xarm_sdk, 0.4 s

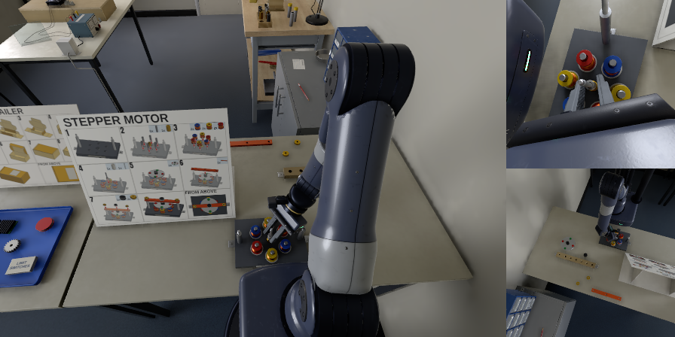R 278 77 57, -30 49 -82, 86 50 -2, 24. Base. Head -3 53. Camera 15 149 758, 60 -4 -80, -6 -100 0
arm.set_servo_cartesian([278.3, 77.4, 57.2, -178.8, -35.2, 119.6])
arm.set_gripper_position(184)
base.move(0.0, 0.0, 0.0)
head.move(-3.5, 52.9)

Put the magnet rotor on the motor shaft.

arm.set_servo_cartesian([277.8, 76.4, 89.9, -178.9, -35.2, 119.6])
head.move(-3.4, 52.9)
